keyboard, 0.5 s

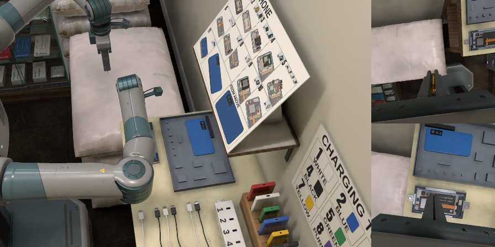R -88 1189 879, 17 99 3, 20 0 -98, 3. L -246 1079 1111, 0 100 0, 22 0 -98, 10. Base. Camera 1219, 4 79 62, 100 -5 0

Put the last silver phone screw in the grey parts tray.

R> i1 z6 L> x10
